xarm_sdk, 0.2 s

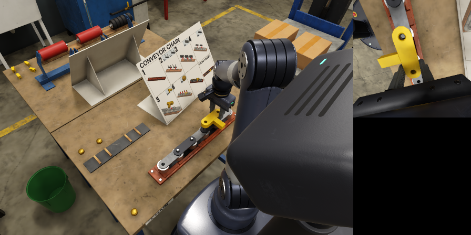R 333 -234 104, 1 1 -100, 100 2 1, 34. Base. Camera -18 335 858, 46 -45 -77, -70 -71 0
arm.set_servo_cartesian([333.0, -233.6, 104.1, 179.5, -0.3, 91.0])
arm.set_gripper_position(266)
base.move(0.0, 0.0, 0.0)

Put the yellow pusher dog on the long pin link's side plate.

arm.set_servo_cartesian([333.8, -232.8, 92.8, 179.5, -0.2, 90.9])
arm.set_gripper_position(0)
base.move(0.1, 0.0, 0.0)
